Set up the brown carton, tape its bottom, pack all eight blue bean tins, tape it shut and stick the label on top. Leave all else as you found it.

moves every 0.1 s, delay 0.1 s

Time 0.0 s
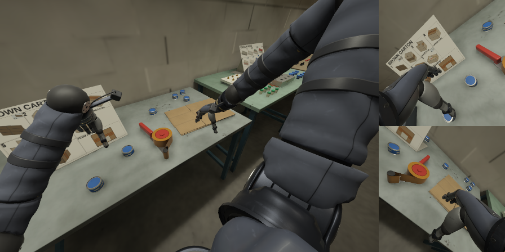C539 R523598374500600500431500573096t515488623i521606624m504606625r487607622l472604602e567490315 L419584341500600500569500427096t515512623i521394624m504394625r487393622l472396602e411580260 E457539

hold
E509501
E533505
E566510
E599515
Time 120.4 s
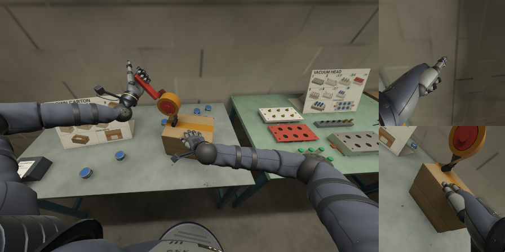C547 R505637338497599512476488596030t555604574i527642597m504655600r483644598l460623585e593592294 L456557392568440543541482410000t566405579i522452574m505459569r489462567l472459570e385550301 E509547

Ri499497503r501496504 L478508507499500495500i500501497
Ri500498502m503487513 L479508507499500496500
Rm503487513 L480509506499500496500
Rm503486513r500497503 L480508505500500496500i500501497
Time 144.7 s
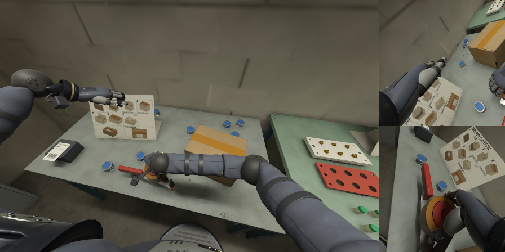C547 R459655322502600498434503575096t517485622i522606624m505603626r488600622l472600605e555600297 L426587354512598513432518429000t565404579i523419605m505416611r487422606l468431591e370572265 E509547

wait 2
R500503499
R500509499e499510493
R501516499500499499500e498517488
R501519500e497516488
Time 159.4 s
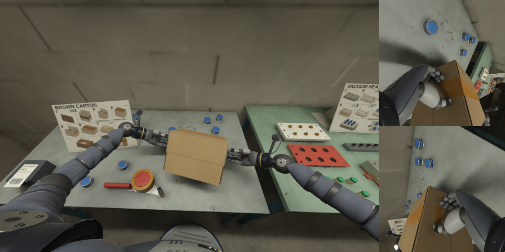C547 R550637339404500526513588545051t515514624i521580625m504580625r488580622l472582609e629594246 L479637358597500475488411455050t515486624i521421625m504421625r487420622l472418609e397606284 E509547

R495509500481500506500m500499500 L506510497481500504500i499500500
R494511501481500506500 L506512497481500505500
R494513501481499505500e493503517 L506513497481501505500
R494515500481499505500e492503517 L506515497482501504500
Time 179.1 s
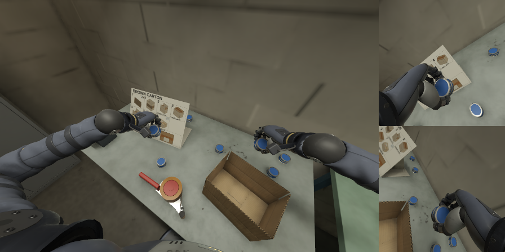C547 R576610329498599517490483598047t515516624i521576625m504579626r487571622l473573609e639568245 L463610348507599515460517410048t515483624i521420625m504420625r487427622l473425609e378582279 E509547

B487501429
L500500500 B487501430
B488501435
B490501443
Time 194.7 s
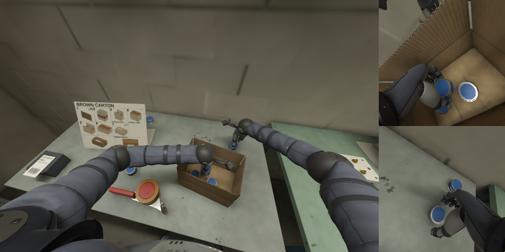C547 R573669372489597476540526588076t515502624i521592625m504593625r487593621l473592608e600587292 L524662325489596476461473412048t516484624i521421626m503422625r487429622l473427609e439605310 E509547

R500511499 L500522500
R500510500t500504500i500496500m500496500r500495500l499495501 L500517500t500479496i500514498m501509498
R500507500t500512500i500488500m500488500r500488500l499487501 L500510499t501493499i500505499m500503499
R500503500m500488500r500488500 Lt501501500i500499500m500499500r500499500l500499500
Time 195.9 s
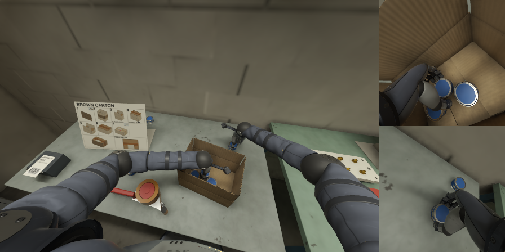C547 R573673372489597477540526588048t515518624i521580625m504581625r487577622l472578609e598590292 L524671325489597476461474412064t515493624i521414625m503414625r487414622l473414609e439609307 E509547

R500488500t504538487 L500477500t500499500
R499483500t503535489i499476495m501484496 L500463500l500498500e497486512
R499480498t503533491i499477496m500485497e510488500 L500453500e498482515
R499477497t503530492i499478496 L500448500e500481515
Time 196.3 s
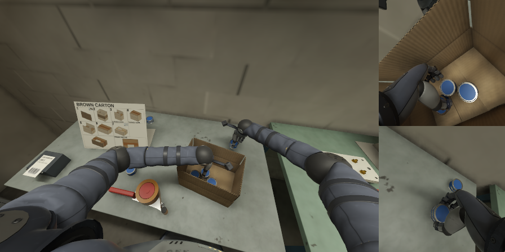C547 R573668372489597477540526588048t515518624i522580625m504581626r487572621l472574609e600588292 L524659325490597477461474412063t515492624i521414625m503414625r487414622l472412609e438606310 E509547

R499474496t503529492i499480496m501486497 L500447500
R496473492t502527493i499481496m501487497 L500447500
R494472489t502525494i499482497m501488497 L500447500
R493473486t501524494i498483497 L497450499500501500500
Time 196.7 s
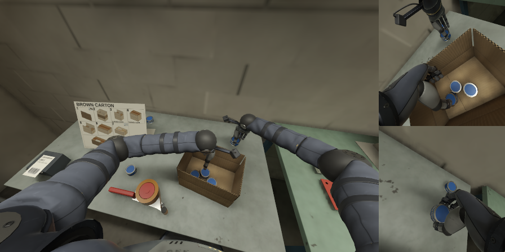C547 R572657369489597477540525588048t515517624i522579625m504580626r487572621l472574609e605582291 L524636325490597476461474412063t515492624i521414625m503414625r487414622l472412609e439598316 E509547

R492473485 L493454500500502500500t500504500i500496500m501496500r500496500l500496499
R491473484 L484463500500503501500t500507500i500494500m501494500r500493500l500494498e490481509
R490473483t502528493i499481496m501488497 L474474501499505501500e477485504
R491473482t502529493m501487497 L462485502499507500500m500497500e461490497
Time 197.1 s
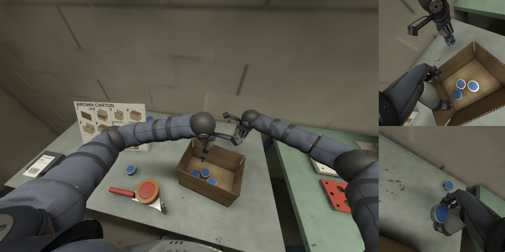C547 R568645362489597477540525588048t515517624i521579625m504580626r487572621l472574609e611578288 L519618325489597477458475413072t515497624i521409626m504409626r487409622l472407608e438590320 E509547

R490474482t502530493 L453494502500509500500
R490474482e508487497 L449500501500510500500
R490473483 L449503501500510500500
R491473482 L450506502499510500500
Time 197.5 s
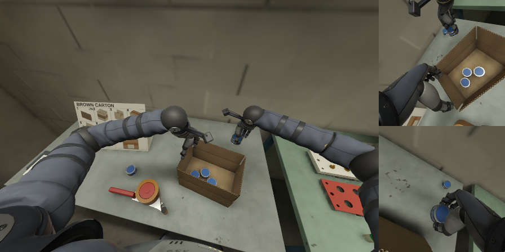C547 R564634355489597477540525588048t515517624i521579625m504580625r487572621l472574609e615573286 L500616326486597479447475419076t515499624i521408626m504408626r487407622l473408608e419586316 E509547

R491473482 L451510502499510500500
R491474482 L452514502500509500500
R490476481 L453518501500509500500
R490478480 L454522501500509500500
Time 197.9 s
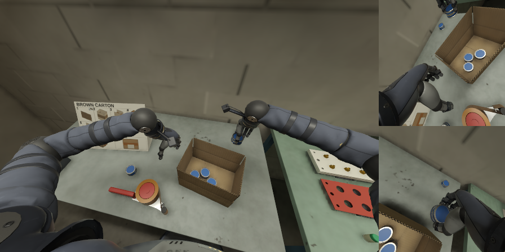C547 R560623347489597477540525588048t515517624i521579625m504580625r487572621l472574609e618568284 L478621327483597481436475428076t515499624i521408626m504408626r487407622l473408608e396583303 E509547

R489480479 L455526501500509501500
R488484477e502491500 L455527502500508501500
R487489475t501529493i499481497 L456527502500508500500
R487492474 L456527501500509500500
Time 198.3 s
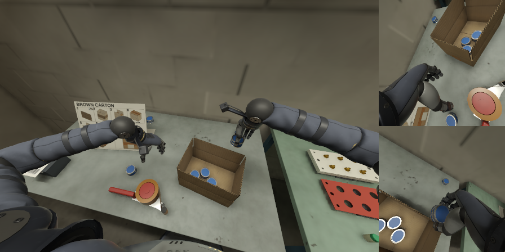C547 R555615337489597477540525588048t515517624i521579625m504580625r487572621l472574609e619565284 L459632328480597483427474437076t515499624i521408626m504408626r487407622l473408608e380577287 E509547

R486496473499499500500 L455528501500509500500
R486501473 L455528502500508500500
R486505473 L455527502500508500500
R488508477 L456527502500509500500
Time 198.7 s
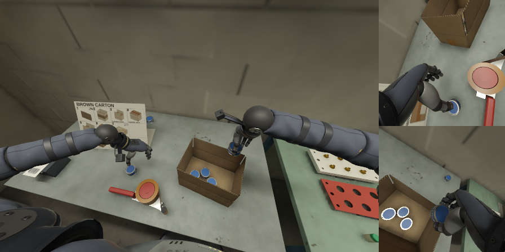C547 R549614326489597477539526588048t515517624i521579625m504580626r487572621l472574609e619565284 L439644329478597486419474447076t515499624i521408626m504408626r487407622l473408608e372570276 E509547

R490508481 L457527501500509500500
R491508484 L465522501501507500500
R493508487 L474515501501505500500
R497505493 L487508500
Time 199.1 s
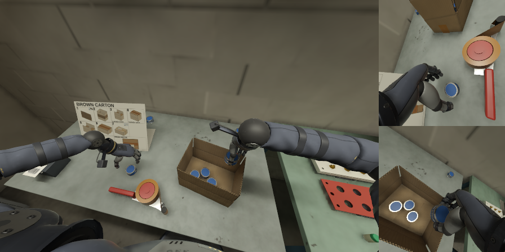C547 R545618318489597476539526588048t515517624i521579625m504580626r487572621l472574609e618568284 L423654330477597489414475456076t515499624i521408626m504408626r487407622l473408608e370566270 E509547

hold
hold
hold
R500510499e500501499 L500503500
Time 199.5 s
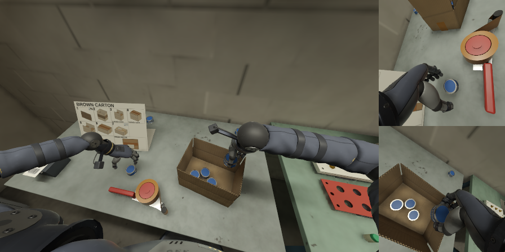C547 R544618317489597476539526588048t514517624i521579625m504580626r487572621l472574609e618569285 L421656330477597489413474457076t515499624i521408626m504408626r487407622l473408608e369566270 E509547

R500521500 L500507500
R501534501 L501510500
R502543501 L501511501
R501546500 L501512500
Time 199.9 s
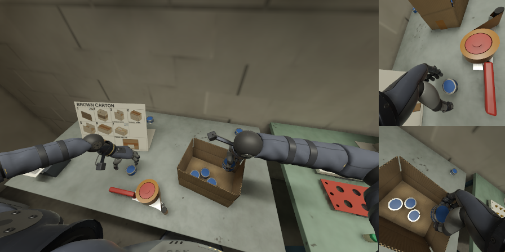C547 R545630317490596476539526588048t514517624i521579625m504580626r487572621l472574609e618573284 L421659330477597489413475457076t515499624i521408626m504408626r487407622l473408608e370567271 E509547

R500544500e497519495 L500514500
R500544499e495518496 L500514500
R500544499501501500500e495519495 L500513500
R500542500e494519495 L500512500
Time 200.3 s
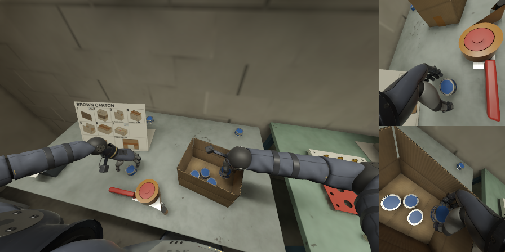C547 R545649317490596476539526588048t514517624i521579625m504580626r487572621l472574609e616581281 L421665330477597489413474457076t515499624i521408626m504408626r487407622l473408608e371570272 E509547

R501539500e494517496 L501511499
R501533500e495514497 L500511499
R500527500 L500511500
R500521500 L500511500e503504505
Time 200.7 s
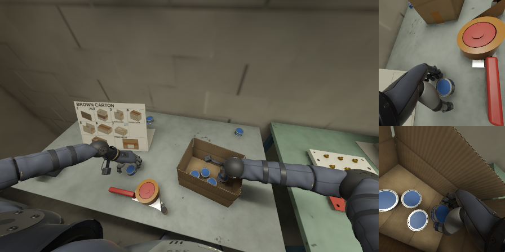C547 R545665317489597476540526588048t514517624i521579625m504580626r487572621l472574609e613589279 L421670330477597489413474457076t515499624i521408626m504408626r487407622l473408608e372573273 E509547

R500517499t502521496i499486498m501491498 L500510500t500495500i500504500m500504500r500503500l500505501
R500510500t501507499i500495499m500497499 L500506500t500487500i500511500m500512500r500511500l500513501
R500504500t500499500i500501500m500501500r500501500l500501500 L500503500t500487500i500511500m500512500
Rt500499500i500502500m500503500r500503500l500503500 Lt500488500i500511500m500512500r500511500l499507499
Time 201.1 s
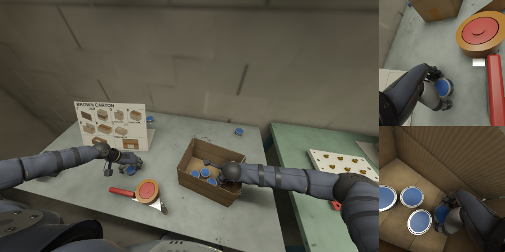C547 R545672317489597477540526588050t515515624i521579625m504580625r487572621l472574609e612592279 L421673330477597489413475457061t515491624i521415626m504415626r487414622l473418610e373575274 E509547

Rt500498500i500504500m500504500r500504500l500504500 L500500500t499500500i501500500m500501500l499500499
R500499500t500497500i500504500m500504500r500505500l500505500 Lt500489499i500505499m500502499r500505500l499500500
R500499500t500491500i500507500m500506500r500512500l500511500 Lt502472494i500513498m500506498
Rt500494500i500504500m500502500l500510500 Lt504458487i499522496m500511497l500501500
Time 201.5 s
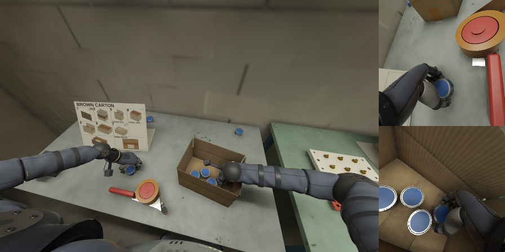C547 R545671317489597477540526588057t515512624i521584625m504584625r487577622l472579609e612592279 L421673330477597489413475457051t515485624i521419625m504420625r487422622l472421609e373575274 E509547

Ri500501500 Lt504461488m500512497
R500498500t501500500 L500498500t504460487i499526495m500516497r500504499l501504500
R500490500 L500491500
R500480500 L500482500t503462487r500503500
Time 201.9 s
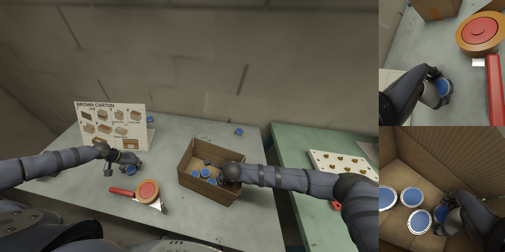C547 R545671317489597477540526588064t515507624i521586625m504586625r487586622l472588609e612592279 L421673330477597489413474457048t516482624i521419625m503420625r487425622l472423609e373575274 E509547

R500468500 L503471500500499500500t503464488i499525495m501515496
R501459499e508480505 L509463499499498500500t503467490i499523495m501514496
R501454500e508477506 L520463498500496500500t502469491i499522496
R500453500e507478506 L530467497500493500500t502471492i499521496m501513497
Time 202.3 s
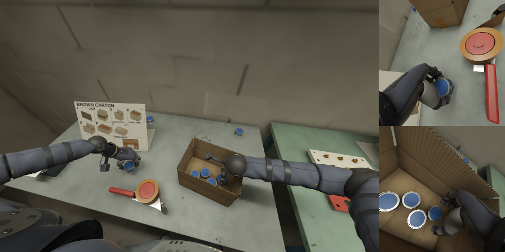C547 R545656317489597477540525588064t515507624i521586625m504586625r487586622l472588609e615587280 L424660330477597488414474456048t516482624i521419625m503420626r487427622l473425609e371569272 E509547

R500453500e505479506 L538470497500492500500t501472493m501512497
R500453500e505480505 L541471497499491500500t501473493i500520497
R501454500500499500500e504478505 L543471497499491500500i500519497
R502456501t500496500i500504500m500504500r500504500l500504499 L543471497500490500500
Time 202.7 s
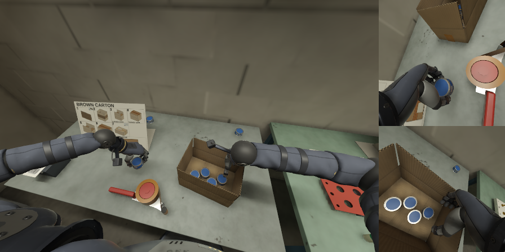C547 R545635317489597477540525588064t515507624i521586625m504586625r487586622l472588609e617578282 L440647328479597485420474445048t516483624i521419625m503420626r487427622l473425609e372569274 E509547

R504460502501498500500t500494500i500506500m500507500r500506500l500506498 L543472496500490500500
R507465503503496499500 L543472496500490500500
R513473504505494499500r500503500 L543471497500491500500
R517480506506492499500 L543471496500491500500
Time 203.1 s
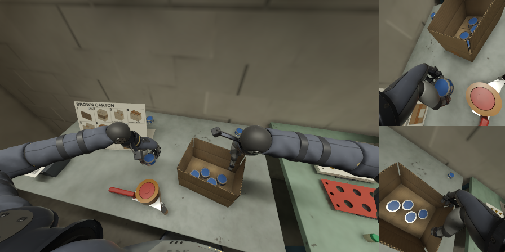C547 R547619318491598480536522591075t515502624i521592626m504592625r487592622l472594608e620569282 L459634326481597483429474434048t516483624i521419625m504420626r487427622l473425609e377575283 E509547

R522487508508490499500 L543472496500491500500
R524491508510488498500 L543472496500491500500e534512537
R526494509510487498500 L543472496500490500500e539508539
R526495509510487499500 L543473496500490500500
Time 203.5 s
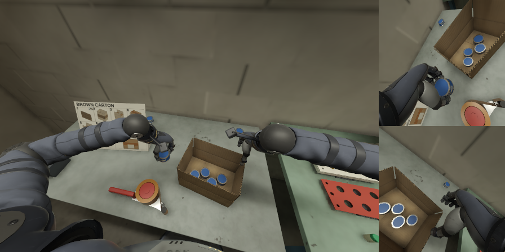C547 R557614322496600492521509597076t515501624i521592625m504593625r487593622l472594607e628565273 L477622325484597481439475425048t516483624i521419625m504420626r487427622l473425609e389582297 E509547

R527496509511488499500 L543479496499491500500
R527495509511488499500 L544487496499491500500
R526495509511488499500 L546498496500490500500
R524495508510489499500 L545507496500490500500
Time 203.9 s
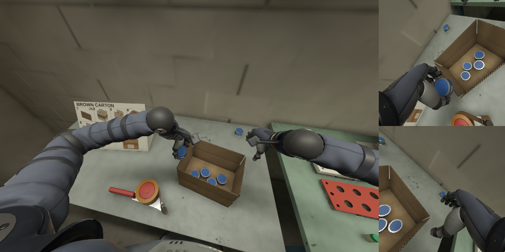C547 R568611326498600506503494600076t515501624i521592625m504593625r487593622l472594607e636562256 L496615323487597478450474417048t516483624i521419625m504420626r487427622l473425609e410585312 E509547

R520496506508491499500 L538510496500492500500
R515497505506493499500 L527508497501494500500
R508498503504496499500 L513505498
L503502500500499500500
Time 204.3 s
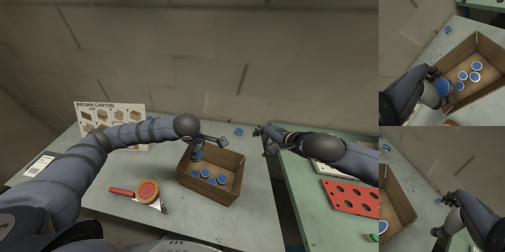C547 R576610329498599517490483598076t515501624i521592625m504593625r487593622l472594607e639560244 L510618322489597477460474412048t516482624i521419625m504420626r487427622l473425609e428590318 E509547

L499500500
hold
L500501500
L500510500
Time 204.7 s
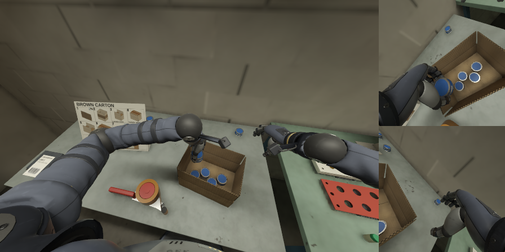C547 R577610329498598518490482598076t515501624i521592625m504593625r487593622l472594607e640560243 L511619322489597476460474412048t516482624i521419625m504420626r487427622l473425609e429590318 E509547

L499522500
R499500500 L498535500500499499500
L498543500t501472493i498520497m501512497
L499546499e492515487
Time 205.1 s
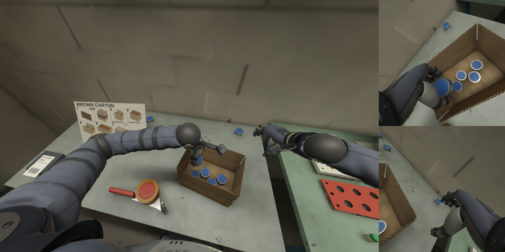C547 R576610330498598518490482598076t515501624i521592625m504593625r487593622l472594607e640560243 L510630322489597476461474412048t516482624i521419625m504420626r487427622l473425609e427594315 E509547

L500546499e494514488
L500545500e496515488
L500542500e498514488
L499535500e499511490
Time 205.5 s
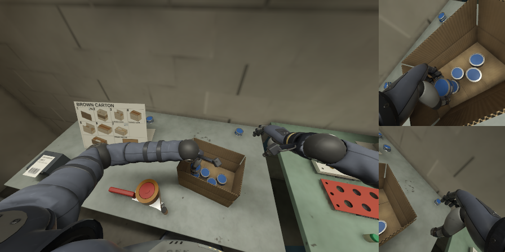C547 R576610330498598518490482598076t515501624i521592625m504593625r487593622l472594607e640560243 L510650322489596476461474412048t515483624i520419625m504420626r487427622l473425609e424601310 E509547

L500528499
L500522500
L500518500t501478496i500515498m501509498
L500511500t500493499i500505499m500503499
